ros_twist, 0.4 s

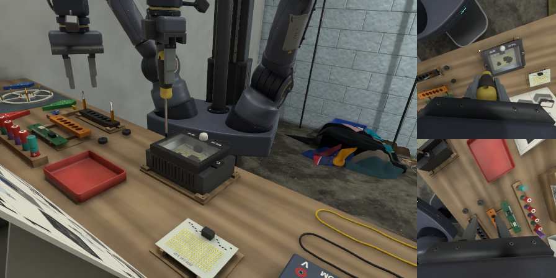R 424 -229 973, 0 0 -100, 72 -70 -1, 39. L 429 6 1019, 0 0 -100, 67 74 0, 33. Base. Camera 978 285 1163, -86 -27 -43, -32 94 5

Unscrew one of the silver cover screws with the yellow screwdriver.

right_twist: {linear: {x: 0.000, y: 0.000, z: 0.000}, angular: {x: 0.00, y: 0.00, z: 0.00}}
right_gripper: {position: 0.039}
left_twist: {linear: {x: 0.002, y: -0.003, z: -0.009}, angular: {x: 0.00, y: 0.00, z: 1.81}}
left_gripper: {position: 0.000}
cmd_vel: {linear: {x: 0.000, y: 0.000}, angular: {z: 0.000}}
